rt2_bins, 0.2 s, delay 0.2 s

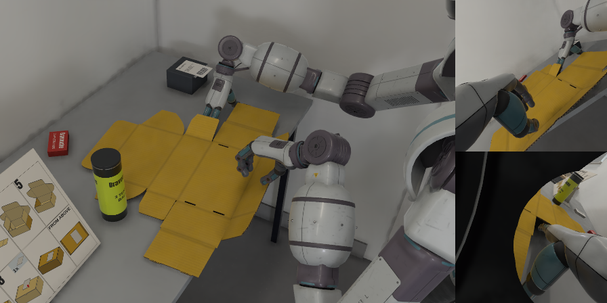R 786 -257 806, -1 -9 -100, 3 100 -9, 119, tips 40 -40 139, 37 177 119, 6 190 126. L 517 39 931, 29 -1 -96, -96 6 -29, 30, tips 22 -33 153, 29 -83 154, 6 -83 155. Base. Camera 172 929 1810, 33 -68 -65, -88 -47 4

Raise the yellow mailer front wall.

0 128 128 128 128 128 128 0 128 128 128 128 128 128 128 128 128 131 135 127 128 134 127 190 128 128 128 128 128 128 128 128 128 128 128 128
